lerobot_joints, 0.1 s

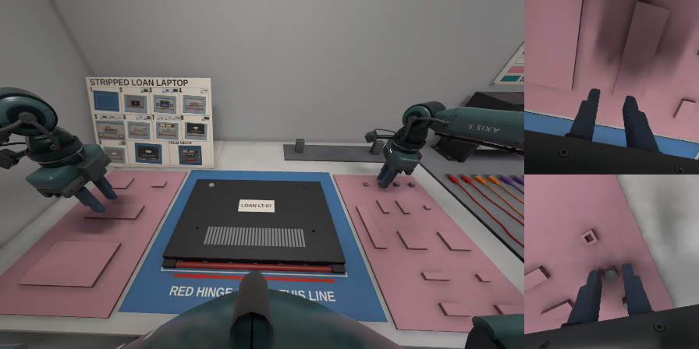R joints 111 59 -122 84 -78 77 -50, 499 -401 25, 0 0 -100, 94 -33 0, 25. L joints 107 75 -99 114 -83 95 -55, 392 351 90, 0 0 -100, 100 -7 0, 28. Torso joints 248. Base. Head -2 41. Camera 113 -3 402, 75 -3 -66, -4 -100 0
{"right_j1.pos": 110.8, "right_j2.pos": 59.0, "right_j3.pos": -121.8, "right_j4.pos": 84.0, "right_j5.pos": -78.0, "right_j6.pos": 77.5, "right_j7.pos": -50.1, "right_grip.pos": 23, "left_j1.pos": 107.3, "left_j2.pos": 74.7, "left_j3.pos": -99.1, "left_j4.pos": 113.5, "left_j5.pos": -82.5, "left_j6.pos": 95.2, "left_j7.pos": -55.5, "left_grip.pos": 26, "t1.pos": 248.4, "forward.pos": 0.0, "left.pos": 0.0, "turn_left.pos": 0.0, "pan.pos": -2.3, "tilt.pos": 41.2}

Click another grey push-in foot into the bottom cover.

{"right_j1.pos": 110.8, "right_j2.pos": 59.0, "right_j3.pos": -121.8, "right_j4.pos": 84.0, "right_j5.pos": -78.0, "right_j6.pos": 77.5, "right_j7.pos": -50.1, "right_grip.pos": 2, "left_j1.pos": 107.3, "left_j2.pos": 74.8, "left_j3.pos": -99.1, "left_j4.pos": 113.5, "left_j5.pos": -82.5, "left_j6.pos": 95.2, "left_j7.pos": -55.5, "left_grip.pos": 26, "t1.pos": 248.4, "forward.pos": 0.0, "left.pos": 0.0, "turn_left.pos": 0.0, "pan.pos": -2.3, "tilt.pos": 41.2}
